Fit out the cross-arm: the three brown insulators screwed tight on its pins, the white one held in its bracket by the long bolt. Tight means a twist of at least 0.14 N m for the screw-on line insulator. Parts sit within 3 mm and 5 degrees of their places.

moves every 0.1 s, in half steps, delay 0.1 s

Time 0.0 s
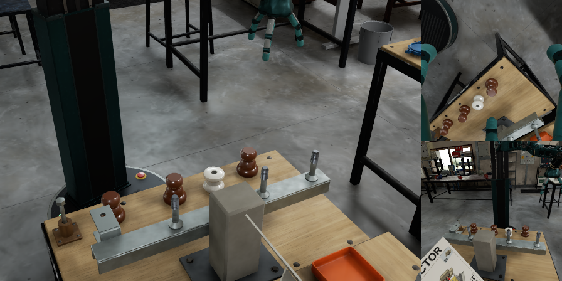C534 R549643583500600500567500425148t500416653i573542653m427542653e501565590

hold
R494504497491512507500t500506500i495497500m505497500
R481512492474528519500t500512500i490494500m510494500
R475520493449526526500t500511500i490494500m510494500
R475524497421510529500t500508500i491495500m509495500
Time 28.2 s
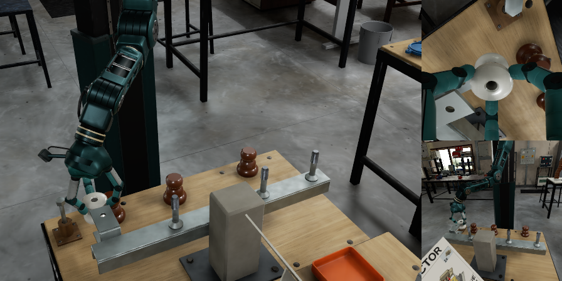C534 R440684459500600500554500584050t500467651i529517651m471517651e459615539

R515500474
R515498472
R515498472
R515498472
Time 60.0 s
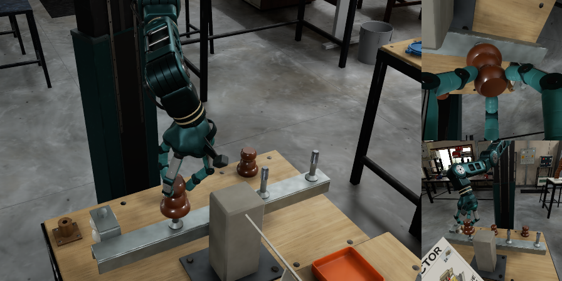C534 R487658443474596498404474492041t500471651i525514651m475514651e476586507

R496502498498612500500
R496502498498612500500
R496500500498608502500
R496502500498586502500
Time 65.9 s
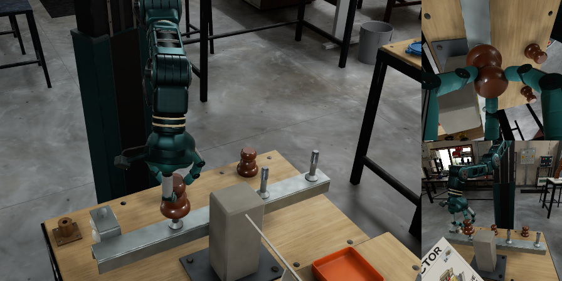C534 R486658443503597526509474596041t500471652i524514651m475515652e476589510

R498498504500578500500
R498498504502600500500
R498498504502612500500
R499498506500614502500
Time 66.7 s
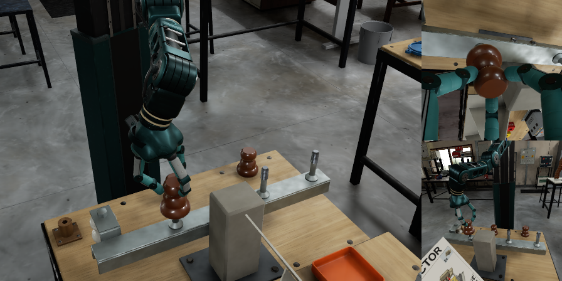C534 R486659443525597503596474515040t500471652i524514651m475515652e478586508

R502498504500612500500
R502498504500612500500
R502498504500612500500
R504498502500612498500
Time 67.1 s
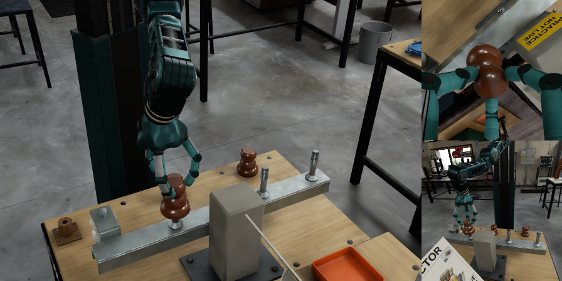C534 R486659443519597483573474437040t500471651i524514651m475515652e478582505

R504498502500612498500
R502498500500614500500
R502498500500614500500
R502498500500614498500
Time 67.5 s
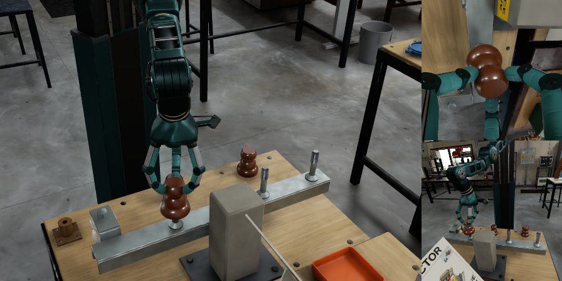C534 R486659443499597474500474403040t500472651i524514651m475515652e477580504

R502498498498612498500t500517493m522487488
R500498498498612500500
R500498498498614500500
R500500498498614500500
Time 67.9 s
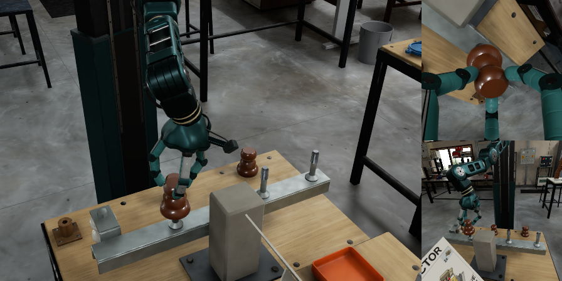C534 R487659443478597486420474446040t500472651i524514652m475515652e476583506

R498498498498614500500
R498498498498614500500
R496500498498614502500
R496498500498610502500
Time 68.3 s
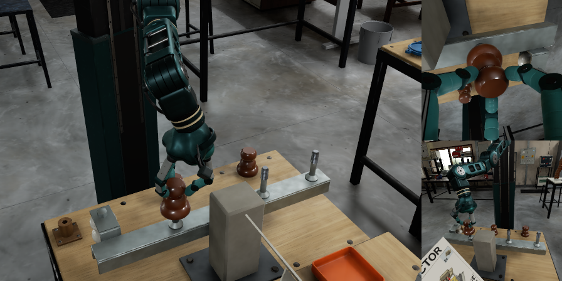C534 R487659443475597505405474516040t500472651i524514652m475514652e476586508

R496498500498600502500
R496498502498586502500
R498498502498566502500
R498498502498546502500
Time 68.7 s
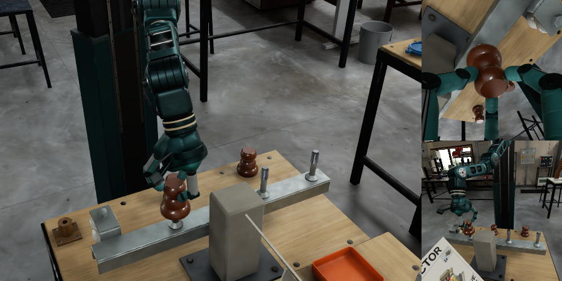C534 R486659443487597523450474583040t500472651i524514652m475514652e476588509

R498498502498526502500
hold
R498498502500508502500
hold
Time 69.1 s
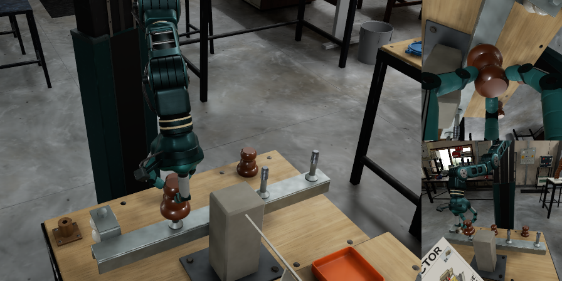C534 R486659443492597524466475591041t500471651i525514652m475515652e476589510

hold
Rt500512496i483490492m517490492
Rt500504499i494497498m506497498
R500498502500506504500t500499500i500500501m499500500
R498494502500498504500t500499500i501500500m499501500
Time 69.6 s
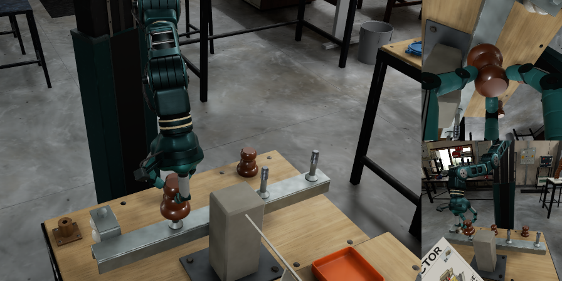C534 R487659443492597524467475591043t500471652i526515652m474515652e476589509

R498480502498474502500t500499500m498501500
R498462504496446500500t500499500i501500499m498501500
R499446510494420501500t500495500i505503500m495503500
R498442518492402503500t500488500i511506500m490506500
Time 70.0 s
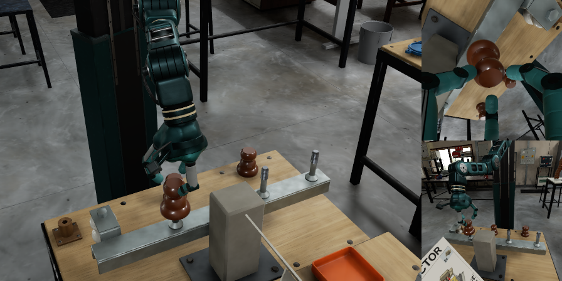C534 R487653443485597519442476578047t500468652i527516652m472516652e476591511

R498458536489394507500t500488500i511506500m490506500
R496480555485392512500
R496504569478394517500i504502500m496502500
R494518575470396519500
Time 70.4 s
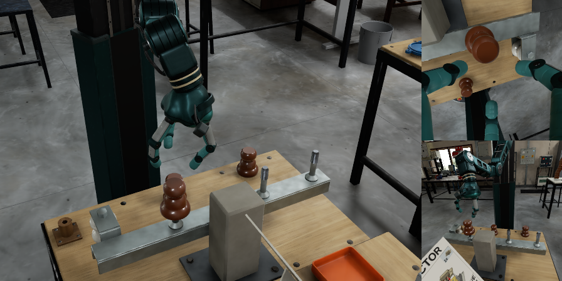C534 R486645451474596490404475515071t500456652i538522652m462522652e474602520

R493526577466398524500
R492526575465400528500
R492526573468402534500
R492528571470404540500
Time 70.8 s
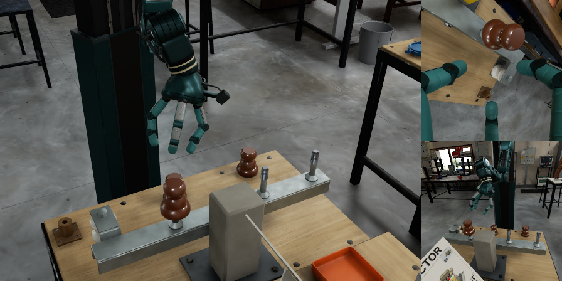C534 R484649465480585451419458460073t500455652i539522652m461522652e471619546

R493528567477404545500
R493526563483404548500
R493526559492404551500
R494530555498404553500
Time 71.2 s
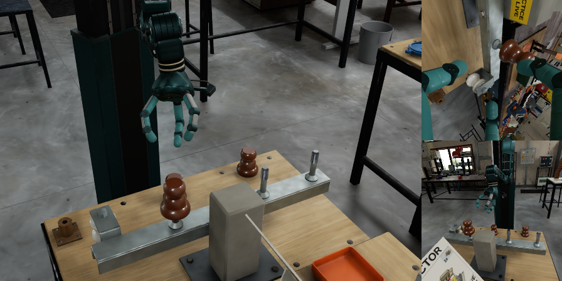C534 R483655481505569428491429431073t500455652i539522652m461522652e467625569

R496536551506404554500
R495540547514404553500
R496544541520406552500
R498550536526406551500
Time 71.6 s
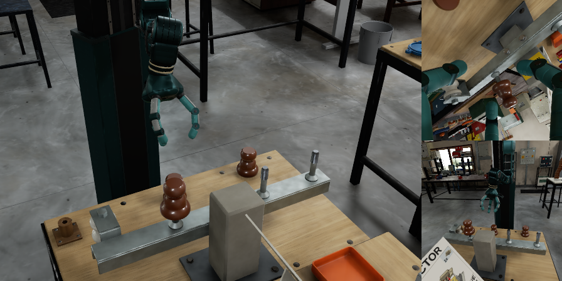C534 R482664493524579444565444449073t500455652i539522652m461522652e466625578

R501554530530406551500
R502556522534408549500
R502558516535408546500
R501560510533406543500
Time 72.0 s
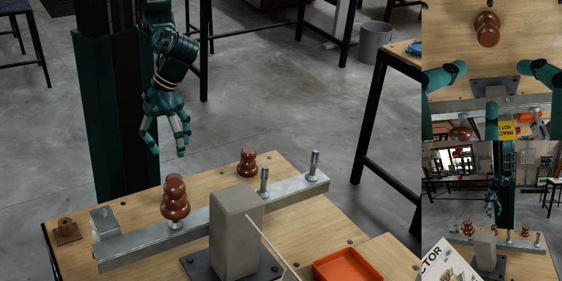C534 R482676500518597481598483503073t500455652i539522652m461522652e467625574

R501558508522410532500
R501554506508416519500
R500542504501434510500
R500528504498456504500
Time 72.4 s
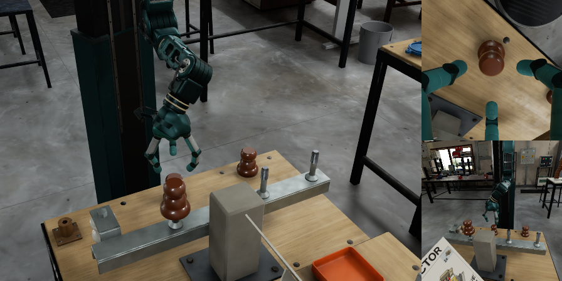C534 R481689501500600501578499563073t500455652i539522652m461522652e469625572

R500514502498478500500
R500506502498492498500
hold
hold
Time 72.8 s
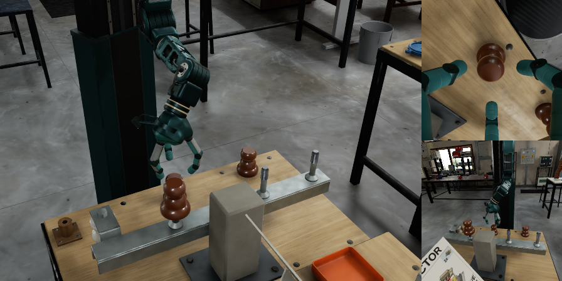C534 R481692502499600500567500574073t500455652i539522652m461522652e468625575

R500514500t500502500i498499500m502499500
R500530500t500503500i496498500m504498500
R500534498t500513498i484491497m516491497
R500530498t500503500i497499500m503499500
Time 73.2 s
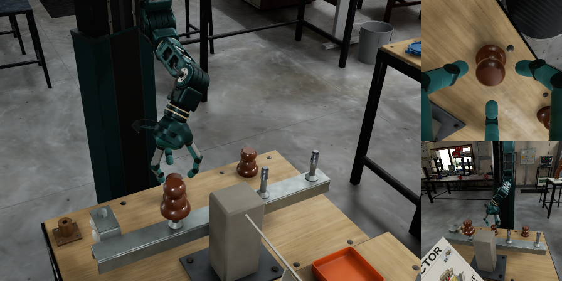C534 R481696502500600500567500574067t500458652i536521652m464521652e468625574

R500526500t500510498i488493497m512493497
R500524500t500496501i505503501m495503501
R500514500
hold
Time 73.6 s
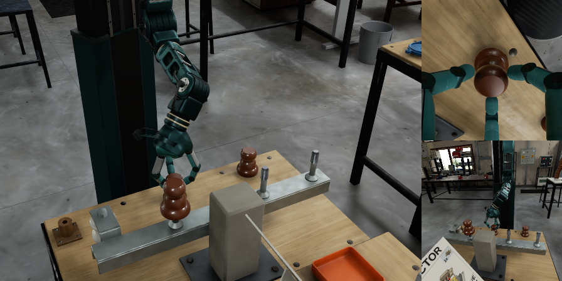C534 R481702501500600500567500574053t500464651i530517651m470517651e468625573

hold
Ri502501501
R500500502t500502501i499499501m502499501
Rt500508500i493496500m507496500
Rt500512500i490494500m510494500
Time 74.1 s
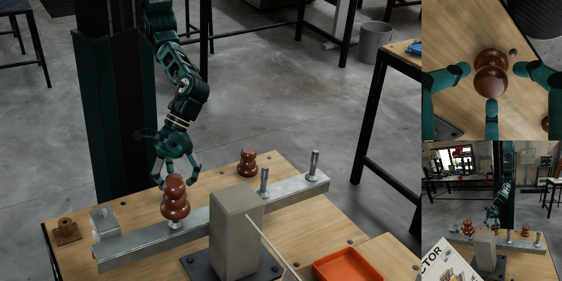C534 R481702502500600500568500574063t500460652i535520653m466520652e468625573

Rt500512500i489494500m510494500
Rt500505498i493496498m506496498
Rt500511495i487492494m514492494
Rt500518492i480488489m522487489
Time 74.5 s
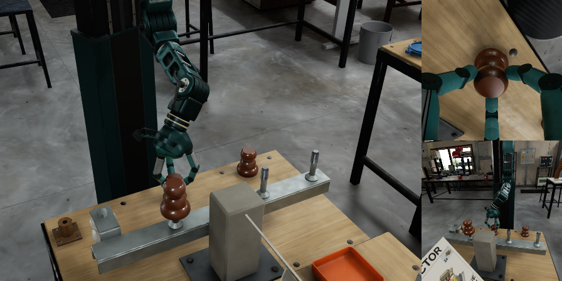C534 R481702502500600500568500574042t500470653i525514652m474515652e468625573

Rt500520492i479488489m523486488
R500494500t500520492i478487488m524486487
R502470498502496500500
R506440495502488500500
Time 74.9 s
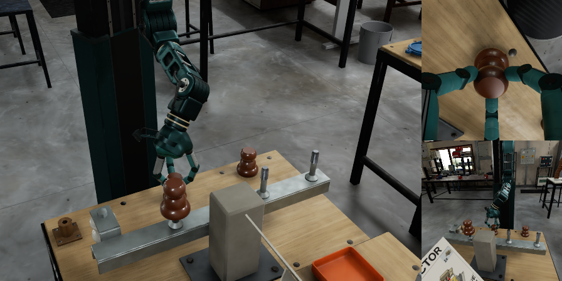C534 R481702502500600500568500574040t500471652i524514651m475514652e468625573

R515410488500478500500
R528396483500468500500
R547400471500460500500
R562412459500454498500
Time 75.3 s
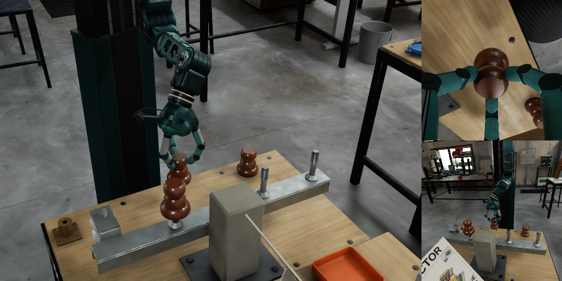C534 R486681499500600500552500586040t500471652i523514651m475514652e468625574

R573422452500452498500
R581428449500454500500
R581432449500456500500
R581434449500456500500
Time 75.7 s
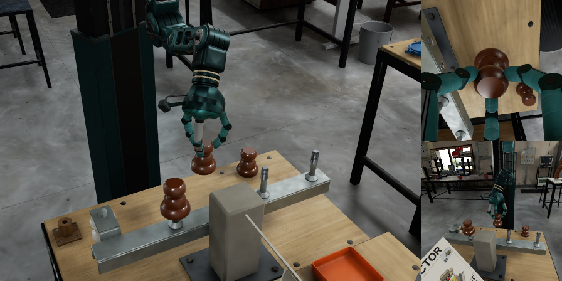C534 R503665488500600500518500598040t500471652i523514651m475514652e474624564

R581432449500458498500
R581432449500460498500
R579434451500460498500
R575438453500462500500
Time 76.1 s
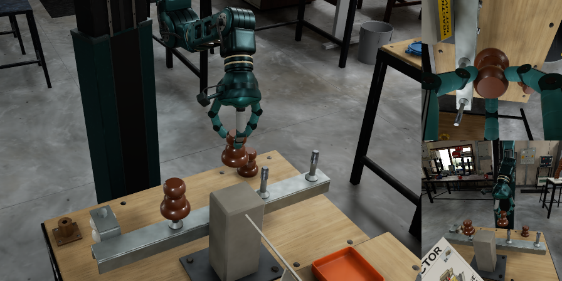C534 R521650477500600500486500599040t500471652i523514651m475514652e485618548

R564458459500470500500
R553482468500476498500
R530510483500484498500i479487489m523485487
R511526493500490498500m523485487
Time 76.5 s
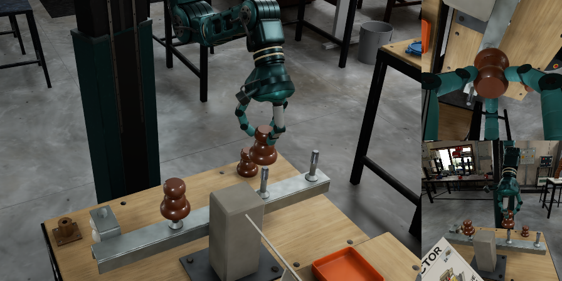C534 R534644469499600501465499594040t500471652i523514651m475514652e494609537

R502520500m523485487
Rm523485487
Rm523485487
R500498500i479487489m523485487
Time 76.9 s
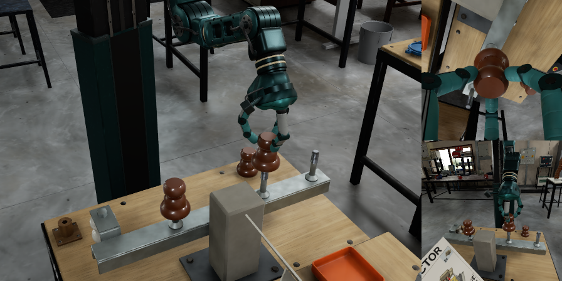C534 R535647468500600501462499592040t500471652i523514651m475514651e494609537

Ri479487489m523485487
R500502500i479487489m523485487
R500506500i479487489m523485487
R500510500i479487489m523485487
R500510500i479487489m523484487
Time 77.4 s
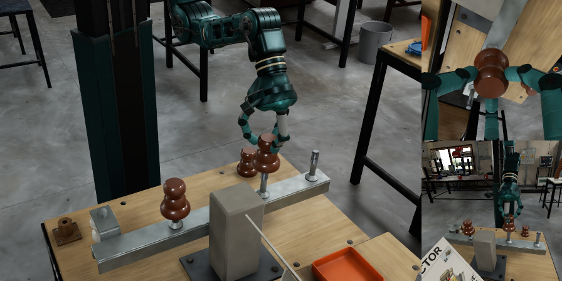C534 R535648468500600501462500593040t500471652i523514651m475514651e493609537

R500508500i479487489m523484487
R500508500i479487489m523484487
R500508500i479487489m523484487
R500508502i479487489m523484487
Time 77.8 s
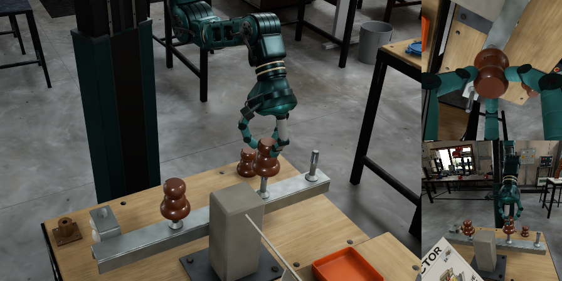C534 R535651468500600501462500593040t500471652i523514651m475514651e493610537

R500508502i479487489m523484486
R500508500i479487489m523484486
R500508500i479487489m523484487
R500510500t500520491i479487489m523484487
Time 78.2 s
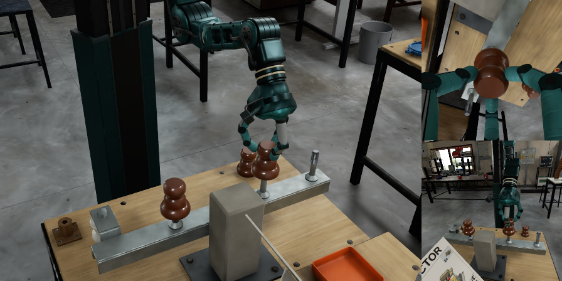C534 R535653468500600501462499593040t500471652i523514651m476514651e493610538

R500510500i479487489m523484487
R500508500i479487489m523484487
R500508500i479487489m523484487
R500510500i479487489m523484487
